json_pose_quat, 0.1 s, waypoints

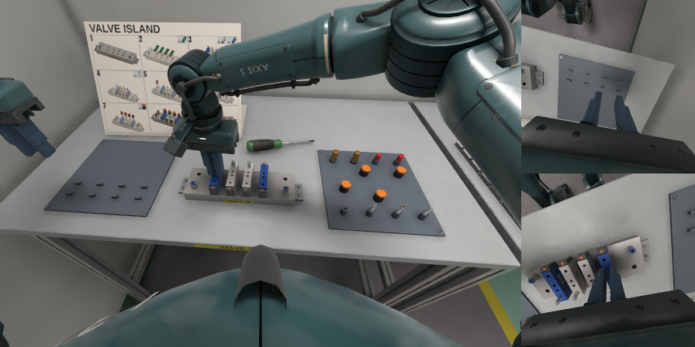R 446 102 67, 0 0 -100, 15 99 0, 8. L 415 410 155, 0 0 -100, 7 100 0, 24. Base. Head 0 48. Camera 108 0 429, 67 0 -74, 0 -100 0
{"right": {"position": [0.446, 0.102, 0.067], "rotation": [0.001, -0.076, -0.997, -0.002], "gripper": 0.008}, "left": {"position": [0.415, 0.410, 0.155], "rotation": [0.001, 0.036, 0.999, -0.002], "gripper": 0.024}, "base": [0.000, 0.000, 0.000], "head": [0.000, 0.838]}

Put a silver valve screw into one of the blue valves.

{"right": {"position": [0.446, 0.102, 0.066], "rotation": [0.002, -0.403, -0.915, -0.002], "gripper": 0.000}, "head": [-0.006, 0.835]}
